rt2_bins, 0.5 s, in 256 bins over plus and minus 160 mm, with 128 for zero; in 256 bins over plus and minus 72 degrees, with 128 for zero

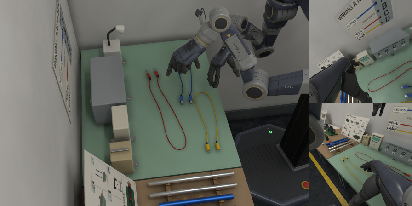R 335 -113 138, -9 49 -87, 98 19 0, 96, tips 15 -12 123, 21 106 124, 4 106 125, -13 107 122, -28 104 102. L 556 -68 318, 0 0 -100, -100 0 0, 72, tips 15 12 123, 16 -105 124, 6 -44 74, -10 -40 66, -21 -39 60. Base. Camera 954 821 1306, -20 -61 -77, -94 33 -2

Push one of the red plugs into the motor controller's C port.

0 127 128 128 128 128 128 0 128 128 128 128 128 128 128 128 128 128 128 128 128 128 128 127 128 128 128 128 128 64 128 128 128 128 128 128 128 128 128 128 128 128 128 128 128 137 97 122
